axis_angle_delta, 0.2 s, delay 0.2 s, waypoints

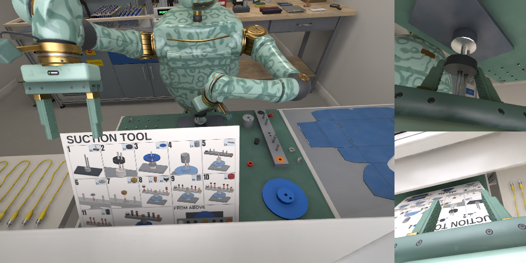R 722 -246 335, 50 -2 -87, -1 -100 2, 75. L 376 -6 105, -51 -31 -80, 52 -85 0, 55. Base. Camera 986 -5 577, -72 -2 -70, 2 100 -5

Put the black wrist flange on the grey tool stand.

right position: 0.1 0.0 -0.1; rotation: 0.26 0.25 0.93 0.5
left position: 0.0 0.0 -3.6; rotation: -0.04 -0.24 0.97 0.8; gripper: 4.5
base: 0.0 0.0 0.0
